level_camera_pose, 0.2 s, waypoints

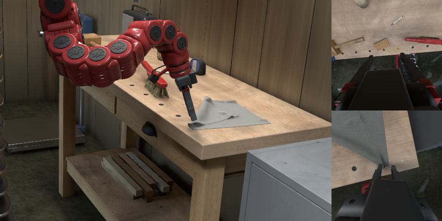R 116 545 1567, 33 94 9, 15 4 -99, 26. L -120 293 2223, 0 100 0, 47 0 -88, 80. Camera 595, 2 32 95, 100 -7 0
R529636642533594509515504401026 L470573806500600500547500412080

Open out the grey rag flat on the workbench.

R535629648529596505495507400026
